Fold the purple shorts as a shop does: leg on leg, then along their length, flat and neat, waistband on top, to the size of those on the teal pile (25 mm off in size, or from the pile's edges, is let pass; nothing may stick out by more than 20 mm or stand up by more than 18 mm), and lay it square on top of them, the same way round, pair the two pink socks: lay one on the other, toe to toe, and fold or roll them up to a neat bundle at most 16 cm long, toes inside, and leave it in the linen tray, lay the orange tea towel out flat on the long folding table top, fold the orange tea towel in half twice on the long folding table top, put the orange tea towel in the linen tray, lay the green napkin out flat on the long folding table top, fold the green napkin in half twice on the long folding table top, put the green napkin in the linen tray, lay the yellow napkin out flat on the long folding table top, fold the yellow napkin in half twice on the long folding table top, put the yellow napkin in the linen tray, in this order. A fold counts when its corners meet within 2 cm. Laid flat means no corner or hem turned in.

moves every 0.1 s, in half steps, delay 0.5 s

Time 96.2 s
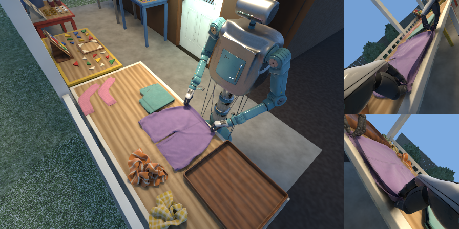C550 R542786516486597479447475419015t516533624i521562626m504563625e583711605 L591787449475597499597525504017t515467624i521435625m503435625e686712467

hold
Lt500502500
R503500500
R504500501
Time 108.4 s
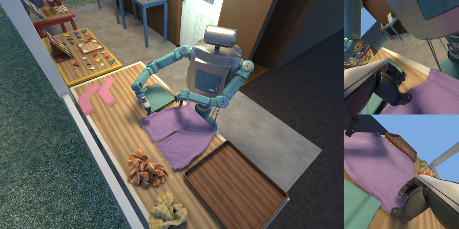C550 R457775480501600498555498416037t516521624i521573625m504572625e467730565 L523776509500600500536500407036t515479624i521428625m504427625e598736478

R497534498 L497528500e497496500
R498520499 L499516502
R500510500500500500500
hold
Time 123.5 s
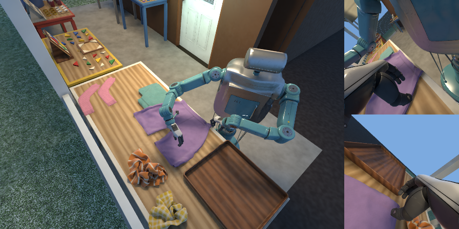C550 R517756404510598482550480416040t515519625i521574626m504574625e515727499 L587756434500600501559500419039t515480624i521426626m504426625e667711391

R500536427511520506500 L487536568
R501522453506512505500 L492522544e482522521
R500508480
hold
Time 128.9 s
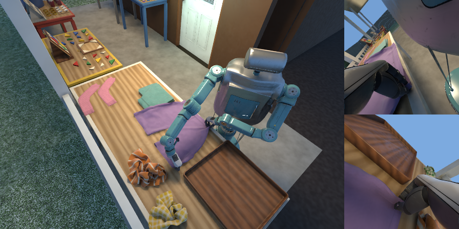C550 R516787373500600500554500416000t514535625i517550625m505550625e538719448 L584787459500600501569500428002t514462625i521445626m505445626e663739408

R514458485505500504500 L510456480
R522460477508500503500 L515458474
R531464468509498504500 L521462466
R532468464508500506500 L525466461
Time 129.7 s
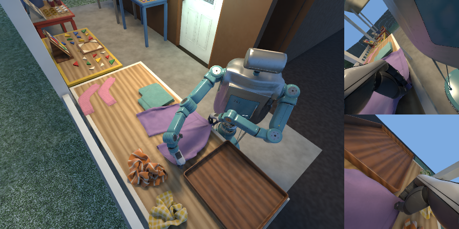C550 R521770369497600505554506416000t514535625i517550625m505550625e535717449 L588770453500600500569500428002t513462625i521445626m505445626e665731401

L500500500
hold
hold
hold
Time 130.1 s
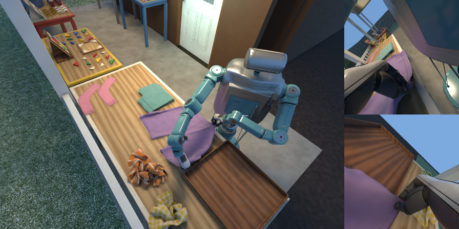C550 R525766364495599508554510416000t514535625i517550625m505550625e540711443 L591766447500600500569500428002t513462625i521445626m505445626e669729397

R490480513494502495500 L502496501498502499500
R482460527486502492500e440534563 L504492501497504498500
R475450539484504491500 L505490504495506496500
R480450540486504489500 L506490502
R481450536486504489500 L507490500497504498500
R482452531486504489500 L506490499497504498500
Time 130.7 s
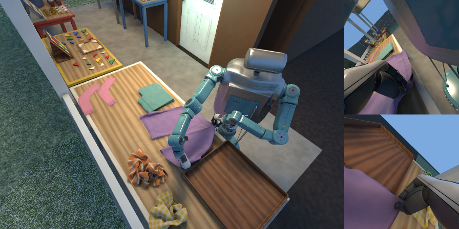C550 R525765364495600508554510416000t514535625i517550625m505550625e538713445 L591766447501600500569500428002t513462625i521445626m505445626e669729397

R486470522490502493500 L503494502497504498500
hold
hold
R501500498
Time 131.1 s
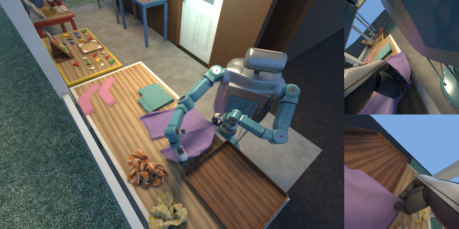C550 R521755371501600497552497414000t514536625i517550625m505550625e526719459 L593764447502600498567497426002t513462625i521445626m505445626e668727397

hold
hold
hold
B498498500
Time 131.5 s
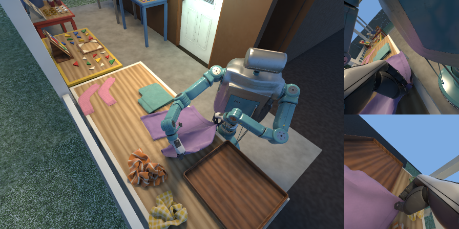C550 R519750374505600491550490414000t514536625i517550625m505550625e524720463 L593763447504600496565495424002t513462625i521445626m505445626e667726397

B494491500
B488481500
B481470500
B475461500
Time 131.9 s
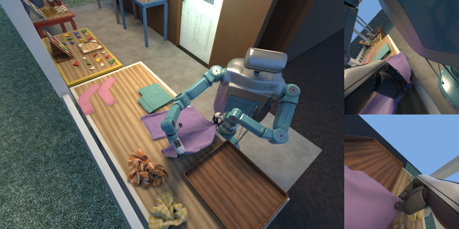C550 R519750374505600492550490414000t514536625i517550625m505550625e524720463 L593763447504600496565495424002t513462625i521445626m505445626e667726397

B470454500
B467449500
B466447500
B466447500
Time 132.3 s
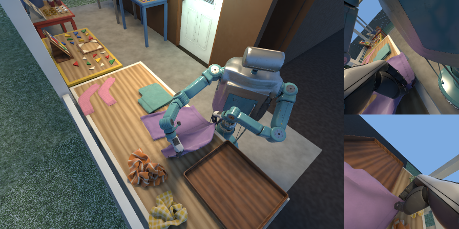C550 R514750381505600492550490414000t514536625i517551625m505550625e519720470 L588763454504600496565495424002t513462625i521445626m505445626e662726404

B467449500
B469453500
B473459500
B479467500
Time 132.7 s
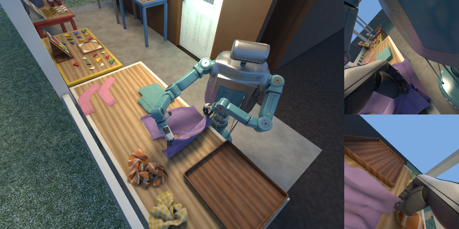C550 R499750402505600492550490414000t514536625i517551625m505550625e504720491 L573763475504600496565495424002t513462625i521445626m505445626e647726425

B485477500
B492487500
hold
hold
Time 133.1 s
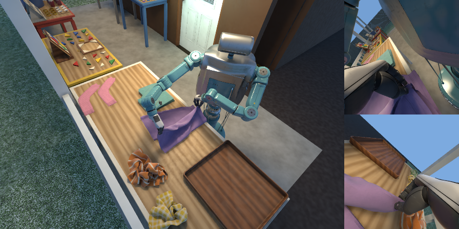C550 R484750423505599491550490414000t514536625i517551625m505550625e489720511 L558763496504600496565494424002t513462625i521445626m505445626e633726445

hold
hold
hold
hold
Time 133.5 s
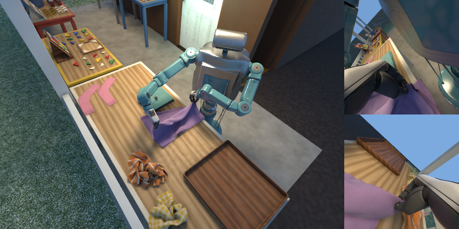C550 R479750429505599491550490414000t514536625i517551625m505550625e484720518 L554763502504600496565494425002t513462625i521445626m505445626e628726451

hold
hold
hold
hold
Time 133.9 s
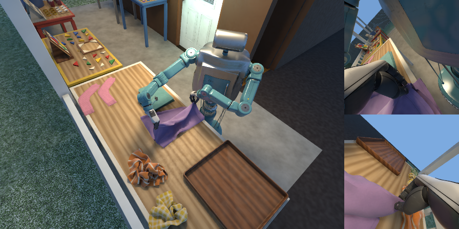C550 R480750429505600492550490414000t514536625i517551625m505550625e485720517 L554763502504600496565495424002t513462625i521445626m505445626e628726451

hold
hold
hold
hold
hold
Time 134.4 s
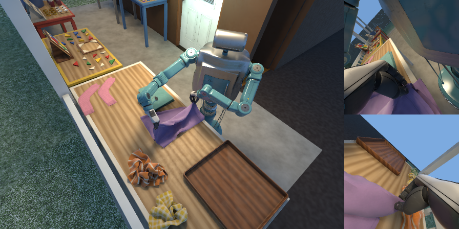C550 R479750429505600492550490414000t514536625i517550625m505550625e485720517 L554763502504600496565495424002t513462625i521445626m505445626e628726451

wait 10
R498500503
R487502518497502498500 L499500502498502499500
R475506536492504497500 L496502505498504499500
R459514557488506493500 L493504510497506498500
R451520571484506491500 L493508512497506498500
R449524577484506491500 L492512511495506496500
R451528578483508492500 L493514510495508496500
R454532578483508492500 L493514510497508498500
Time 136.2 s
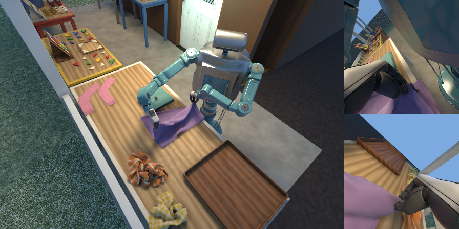C550 R478750431506599490549488414000t514536625i517551625m505550625e483721522 L554763502504600496565494424002t513462625i521445626m505445626e627725451

R457536577484508491500 L493516512497508498500
R459540574484506491500 L494522515495504496500
R460542573485504494500 L494526515495502496500
R461548571485504494500 L495532516495500496500
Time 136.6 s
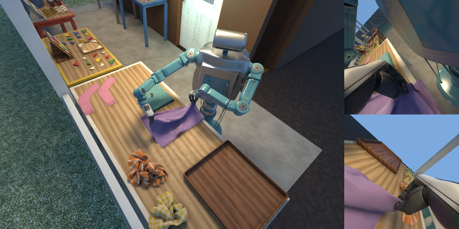C550 R468754445511597479544476414000t514536625i517551625m505550625e478728541 L552765504506600493561491421002t514462625i521445626m505445626e623725453

R462552567485504494500 L496536519494500498500
R465560563486504492500 L497544520494500498500
R469564562488504493500 L497546518495500496500
R475554549489504494500 L496540515495500496500
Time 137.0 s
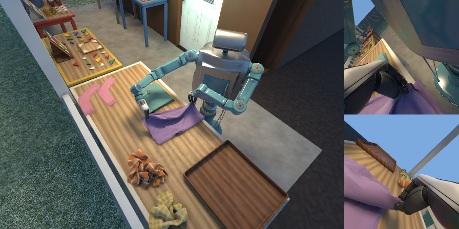C550 R460762461515593466538463415000t514536625i517551625m505550625e479733557 L551769507508599490557487419002t514462625i521445626m505445626e620726456

R485538534492502497500 L497528510e494518518
R492520517 L498514506
R498508506500500500500
hold
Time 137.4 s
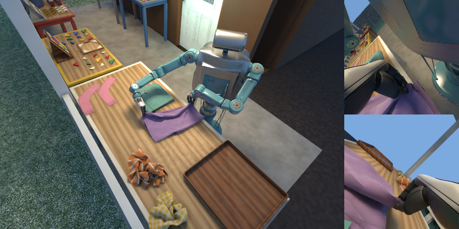C550 R452773474518588456533452419000t514536624i517551625m505550625e483738564 L550777510510598486557482420002t514462625i521445626m505445626e617729460

hold
hold
hold
R497508500 L499506502
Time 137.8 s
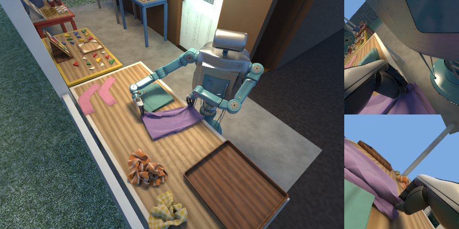C550 R449780480519585451531448421000t514536624i517551625m505550625e484740564 L550782512511598484557480420002t514462625i521445626m505445626e616732462

R494518501 L496512505
R493522502 L495514506e496514512
R492520504 L497512508
R495512504
L499502502e500506507
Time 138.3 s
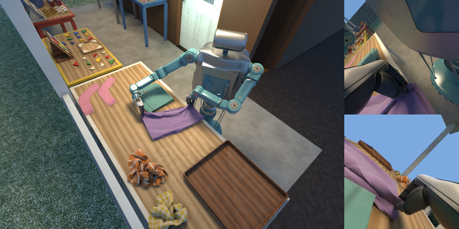C550 R449780480519585452531448421000t514536624i517551625m505550625e484740563 L550783512511598484557480420002t514462625i521445626m505445626e616732462

hold
hold
hold
R497500500
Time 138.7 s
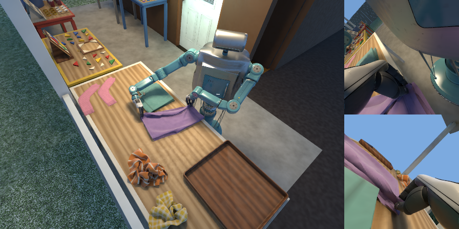C550 R448784481519585451531448421000t514536624i517551625m505550625e484740561 L549785514511598484557480420002t514462625i521446626m505445626e616734464

Rt503516494i503491496m499498498 Lt503484494i500509496m500504497
R496500502t502503498i503503499m499508500 Lt502499498i500497499m499495499
R496500502t501491500i503516501m500514500 Lt501511500i500487500m499487500
Rt500487500i502519500m500515500 L499500502t501514500i500486500m500487500
R499500502t500487501m500512500 Lt501515500i500488500m500490500
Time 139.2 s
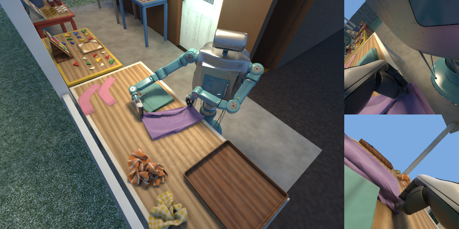C550 R448784481519585452531448421000t514536624i517551625m505550625e484740560 L549785514511598484556480420002t514462625i521446626m505445626e616735464

R499500502t500494500i501506499 Lt500507500i500495500m500496500
Ri500501500 Lt500502500i500499500
Lt500499500
Li500501500
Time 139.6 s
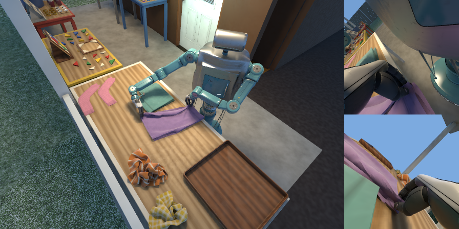C550 R447784481519585451531448421019t515530624i521564626m504563625e484740560 L549785514511598484557480420020t515470624i521435625m504434625e616735464

hold
R498490503t500496500i500503500m500504500 L499488502502500501500t500504500i500496500m500497500
R494470508503500502500 L495470506506500505500i500496500
R494450511509500504500i500503500 L494450505511500508500m500497500
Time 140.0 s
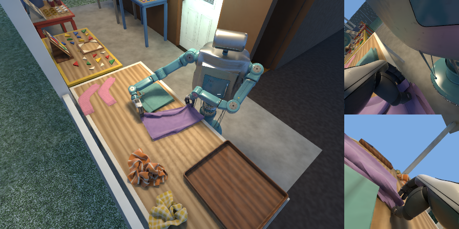C550 R447784482519585452531448421031t515524624i521570625m504570625e484739560 L549785514511598484557480420031t515476624i521430625m504430625e616735464

R500436513515500506500e481466551 L494436501514500508500
R514432515520500507500 L494432491514500508500e506474475
R531434518521500508500 L493436480510500507500e504454465
R552440521524500508500 L494442468508500506500e505438456
R569448525526500509500 L497450455509500504500e514434455
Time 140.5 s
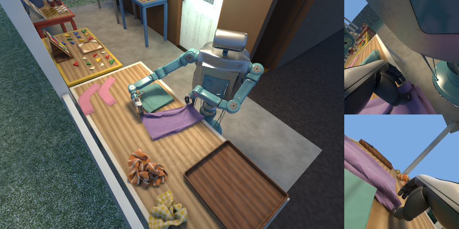C550 R446779483518587454532451419038t515521624i521573625m504573625e482738564 L548779515508599488557486419037t515479624i521427625m504427625e616734463

R574458521521500508500 L499460452508500503500e519446462
R565470517515498506500 L500470457505500504500
R543484510510498503500 L500482473
R519494504 L500492487
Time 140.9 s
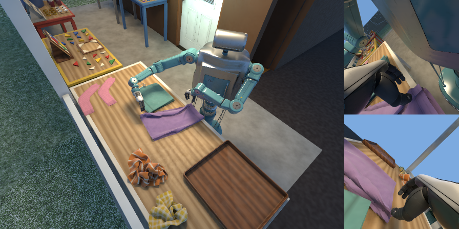C550 R451766487512594469534466412038t515520624i521573625m504574625e479728577 L546766511503600496558495418038t515480624i521427625m504427625e618725456

R504498501501500498500
hold
R500500500
R504500498
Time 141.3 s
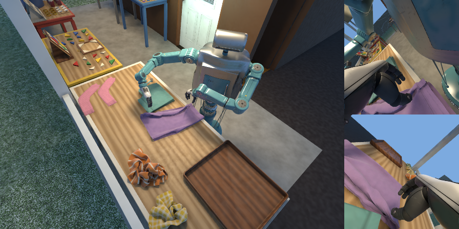C550 R464759491507598481536480409038t515520624i521573625m504574625e478720586 L546759503500600500557500418038t515480624i521427625m504427625e621718451

R520500490504500501500
R542500481509500504500
R562502471515502506500
R575504467520502507500
R574506471520500507500e473448460
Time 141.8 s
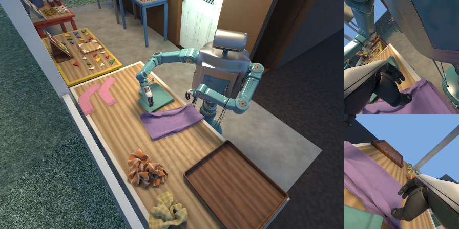C550 R465759491507598481536480409038t515520624i521573625m504574625e478719586 L546759503501600500558500418038t515480624i521427625m504427625e621718451

R568506476518502506500
R564510478518502506500
R563518480520502507500
R558522483520500507500
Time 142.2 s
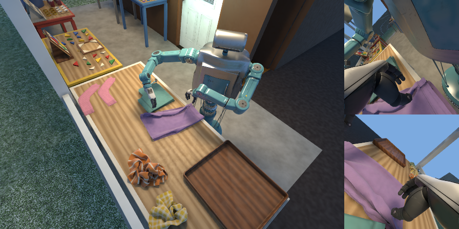C550 R475760487504599490536489407039t515520624i521573625m504574625e474711582 L546759503501600500558499418038t515480624i521427625m504427625e621718451

R554522488520500507500
R548522493521502508500
R542524494522502507500
R535526497520502507500
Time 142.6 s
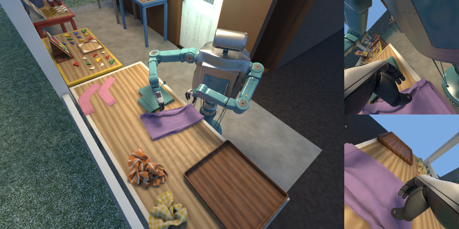C550 R489762483499600504535504406039t515520624i521573625m504574625e473716572 L546759503501600500558499418038t515480624i521427625m504427625e621717451

R529528502520500507500
R522532507518500506500
R516536512516500505500
R510546517514500505500
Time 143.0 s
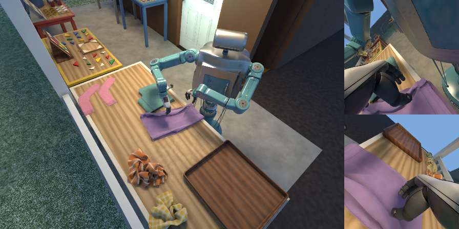C550 R499766481493598519533520408039t515520624i521573625m504574625e475726560 L546759503501600500558499418038t515480624i521427625m504427625e621717451

R504554521512500504500
R501550518510500503500
R499538514508500503500
R498520509
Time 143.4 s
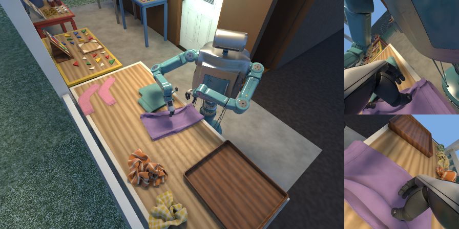C550 R505772482489594532531534411039t515520624i521573625m504574625e478731554 L546759503501600500558499418038t515480624i521427625m504427625e621717451

hold
R499500502
hold
hold
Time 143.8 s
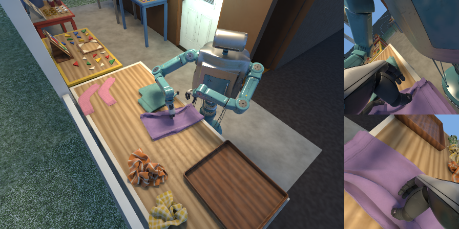C550 R505782486486590540530543415039t515520624i521573625m504574625e480734554 L546759503501600500558499418038t515480624i521427625m504427625e621717451

Rt500504500i500495500m500496500
Rt500505500
Ri500495500m500496500
Rt500504500i500495500m500496500
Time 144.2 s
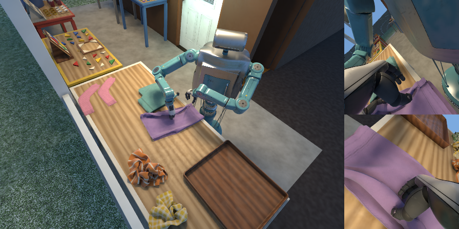C550 R505784487486590541530544415039t515520624i521573625m504574625e480734555 L546759503501600500558500418038t515480624i521427625m504427625e621717451

Rt500503500i500495500m500496500
Rt500503500i500495500m500496500
Rt500503500i500495500m500496500
Rt500503500i500495500m500496500
Rt500504500i500494500m500496500
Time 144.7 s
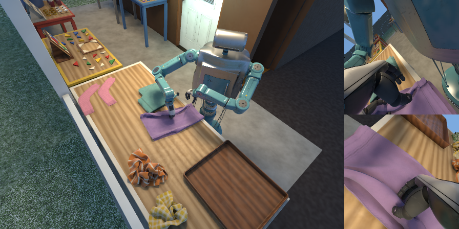C550 R505784487486590541530544415028t515525624i521567625m504569625e480734555 L546759503501600500558500418038t515480624i521427625m504427625e621717451

Rt500504500i500494500m500496500
Rt500504500i500494500m500495500
Rt500504500i500494499m500495500
Rt500504500i500494499m500495500
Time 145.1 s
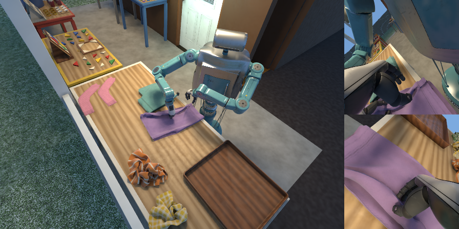C550 R505784487486590541530544415019t515529624i521561626m504564625e480734555 L546759503501600500558500418038t515480624i521427625m504427625e621717451

Rt500504500i500494499m500495500
Rt500504500m500495500
Rt500505500i500496499m500495500
Rt500506500m500495500
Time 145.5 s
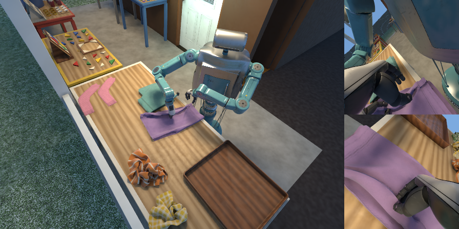C550 R505784487486590541530544415008t515533624i521554626m504558625e480734555 L546759503501600500558500418038t515480624i521427625m504427625e621717451

Rt500507500m500494500
Rt500507498i499496499m500498499
Rt501513496i498492497m500496498
Rt501518494i498488495m501495497
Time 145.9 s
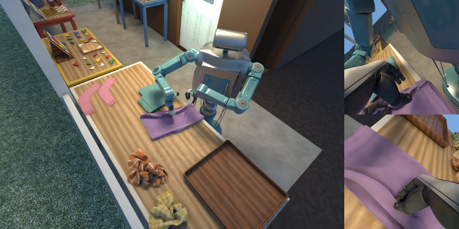C550 R505784487486590541530544415001t515535625i522550625m504552626e480734555 L546759503501600500558500418038t515480624i521427625m504427625e621717451

Rt502518494i498488495
hold
Rm500494497
hold
hold
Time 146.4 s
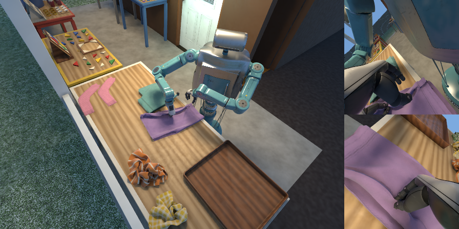C550 R505784487486590541530544415000t515538625i522550626m505550626e480734555 L546759503501600500558500418038t515480624i521427625m504427625e621717451

Re510520500
Re522536501
Re530542503
Re534540501
R499496504496500499500
R498486513488500496500e502504534
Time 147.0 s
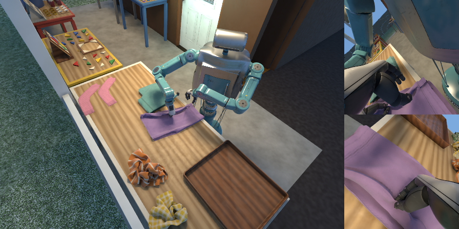C550 R505784487486590541530543415000t514538625i520550626m504549626e480735555 L546759503501600500558500418038t515480624i521427625m504427625e621718451

R494478525479500492500
R493472532471500488500 L500500500
R491476536467502488500
R491484536466502489500
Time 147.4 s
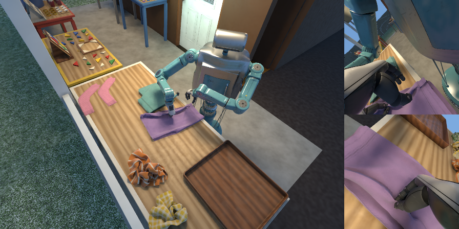C550 R505784487486591540530542415000t514538625i520550626m504549626e486742556 L546759503500600500558500418038t515480624i521427625m504427625e621718451

R489494534466500489500
R490500533467498488500
R490504533467500488500
R489508534467500488500
